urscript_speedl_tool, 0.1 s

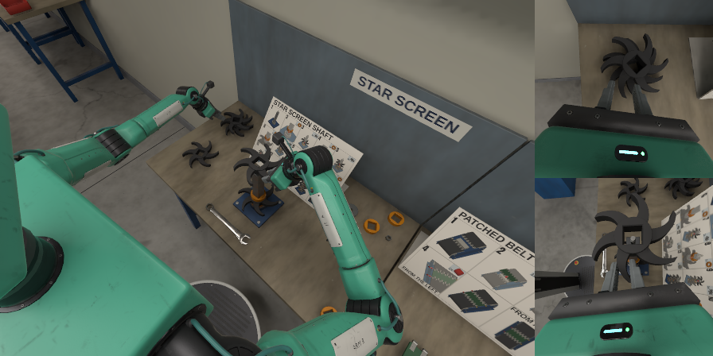R 15 665 444, -49 80 34, 57 0 82, 20. L -208 869 924, 50 81 31, 55 -1 -84, 34. Base. Camera 956, 1 83 55, 100 -2 0

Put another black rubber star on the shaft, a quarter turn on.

speedl(in_tool([-0.011, 0.003, 0.063, 0.00, 0.00, 0.00]), a=5) # right
rq_move(255) # right
speedl(in_tool([0.000, 0.000, 0.000, 0.00, 0.00, 0.00]), a=5) # left
rq_move(176) # left
set_base([0.000, 0.000, 0.00])
